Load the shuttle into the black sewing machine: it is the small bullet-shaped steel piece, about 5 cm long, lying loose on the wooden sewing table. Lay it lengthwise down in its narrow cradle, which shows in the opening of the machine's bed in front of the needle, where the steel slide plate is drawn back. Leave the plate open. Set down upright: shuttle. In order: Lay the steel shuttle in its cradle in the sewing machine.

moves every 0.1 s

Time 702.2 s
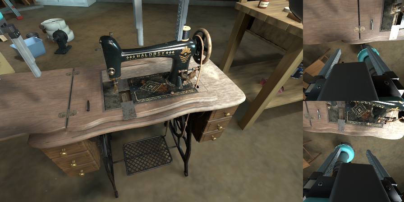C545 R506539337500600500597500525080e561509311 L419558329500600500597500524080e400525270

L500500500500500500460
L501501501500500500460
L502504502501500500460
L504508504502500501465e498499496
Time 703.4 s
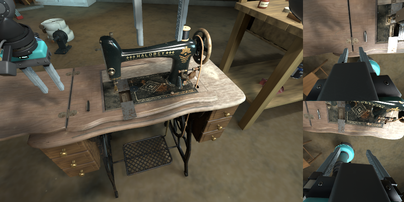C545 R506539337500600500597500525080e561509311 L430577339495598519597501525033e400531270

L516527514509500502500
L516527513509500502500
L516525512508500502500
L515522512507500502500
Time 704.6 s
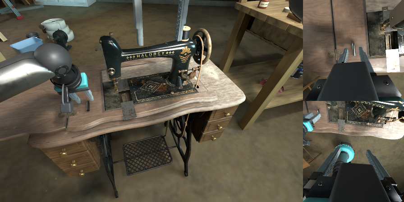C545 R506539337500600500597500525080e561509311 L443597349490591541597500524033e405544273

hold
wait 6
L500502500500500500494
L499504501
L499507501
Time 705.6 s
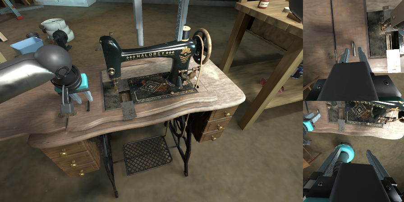C545 R506539337500600500597500525080e561509311 L442598349489591541597500524027e406544273

L500509502
L500511502
L499511503
L499510502
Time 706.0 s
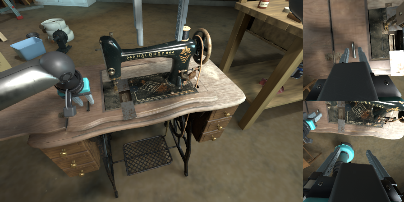C545 R506539337500600500597500525080e561509311 L442603350489591541597500524027e406546273

L499509502
L500508502
L500505501
L500502500
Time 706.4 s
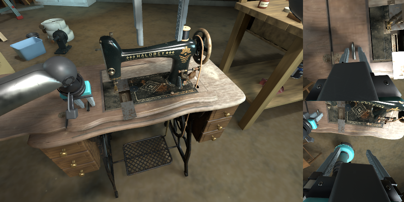C545 R506539337500600500597500525080e561509311 L442606351490591541597500524027e407548273

hold
hold
L500500501500500500495
hold
L500500500500500500495
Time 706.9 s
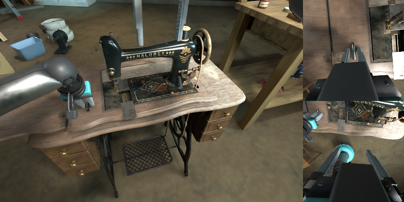C545 R506539337500600500597500525080e561509311 L442606351490591541597500524022e407548273

L500500500500500500495
L500500500500500500495
L500500500500500500495
L500500500500500500496
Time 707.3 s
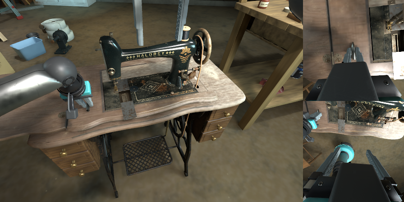C545 R506539337500600500597500525080e561509311 L442606351490591541597500524013e407548273

L500500500500500500497
hold
L500500500500500500497
L500500500500500500497
L500500500500500500497
L500500500500500500497
L500500500500500500497
L500500500500500500497
hold
L500499500
L500498500
L501496500
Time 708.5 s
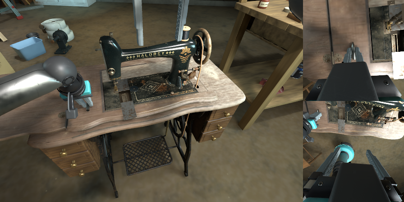C545 R506539337500600500597500525080e561509311 L442605351490591541597500524012e407548273

L501495500
L503494500
L505493500
L508493501501500500500
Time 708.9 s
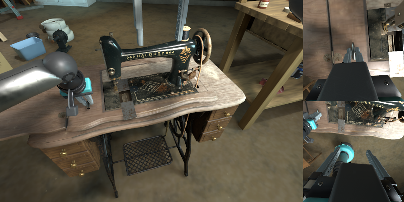C545 R506539337500600500597500525080e561509311 L444602351490591541597500524012e407547273

L510494502
L512495503
L514495505501500500500
L518495506
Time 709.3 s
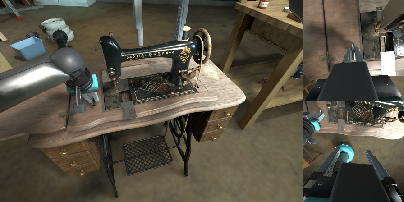C545 R506539337500600500597500525080e561509311 L449600352490590542597500524012e410547276

L520496506502500501500
L522497507
L523499508501500500500
L523500509502500500500
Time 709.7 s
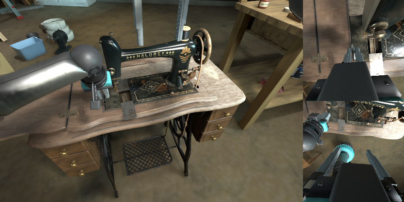C545 R506539337500600500597500525080e561509311 L459599355489589544597500524012e417547281

L523501509502500501500
L522501509502500501500
L520501509
L517502508502500500500
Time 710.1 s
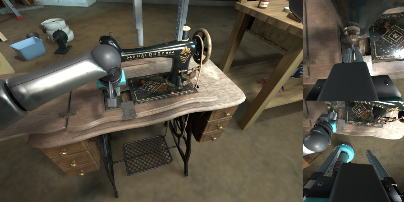C545 R506539337500600500597500525080e561509311 L468600359488588546597500524012e425548285

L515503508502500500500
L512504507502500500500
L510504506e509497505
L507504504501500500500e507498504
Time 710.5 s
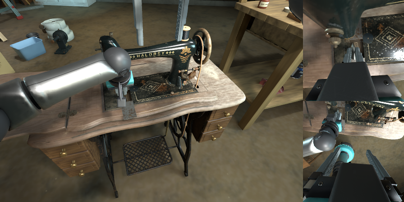C545 R506539337500600500597500525080e561509311 L473601362488587548597500525012e430548287

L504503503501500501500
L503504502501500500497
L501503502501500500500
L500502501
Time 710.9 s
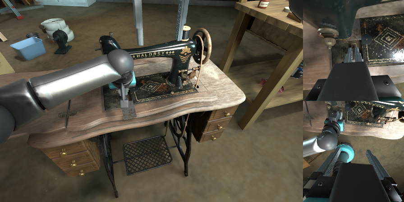C545 R506539337500600500597500525080e561509311 L474603363488586550597500525007e432549287

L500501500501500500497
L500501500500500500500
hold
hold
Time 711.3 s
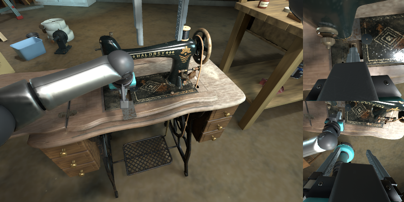C545 R506539337500600500597500525080e561509311 L474603363488586550597500525000e432549287

hold
L500500500500500500540
L500499499500500500540
L500498497500500500540
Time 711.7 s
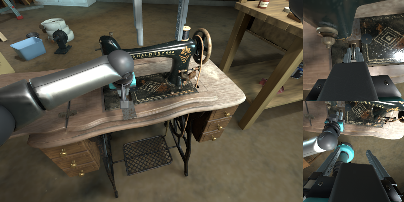C545 R506539337500600500597500525080e561509311 L475603362488586550597500525013e432549287

L499496495500500500540
L499494493500500500540
L497491490500500500540
L495489487500500500540
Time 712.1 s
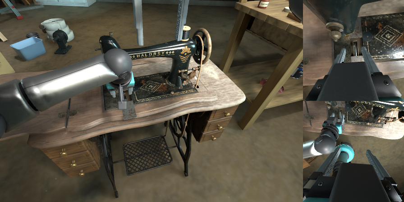C545 R506539337500600500597500525080e561509311 L473599359487586550597500525053e429548286

L491488485
L488487483
L484486482
L481486481
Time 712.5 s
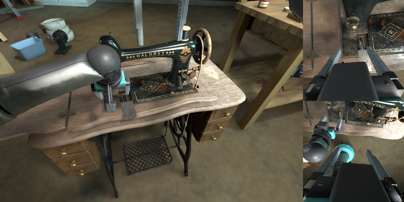C545 R506539337500600500597500525080e561509311 L468594352488586550597500524080e421547283

L478486481
L475485481
L474486482e474490483
L474487483
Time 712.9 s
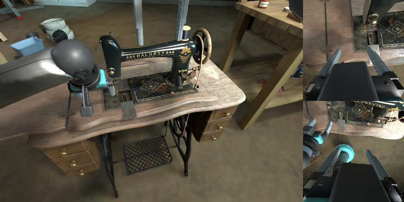C545 R506539337500600500597500525080e561509311 L456587344488586550597500524080e410544277

L475489485
L476490487
L478491489
L482492492
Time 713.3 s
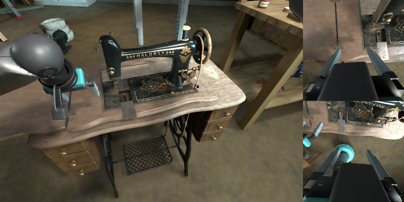C545 R506539337500600500597500525080e561509311 L446583338488586550597500524080e401541269

L487495495
L492497496
hold
hold
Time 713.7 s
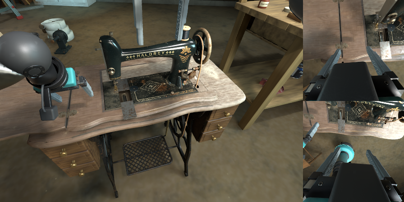C545 R506539337500600500597500525080e561509311 L444582337488586550597500524080e398540266

hold
hold
hold
hold
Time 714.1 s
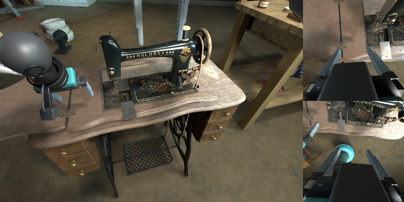C545 R506539337500600500597500525080e561509311 L443582337488586550597500524080e398540266

hold
hold
hold
hold
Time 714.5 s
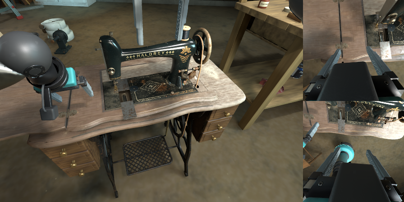C545 R506539337500600500597500525080e561509311 L443582337488586550597500525080e398540266

done
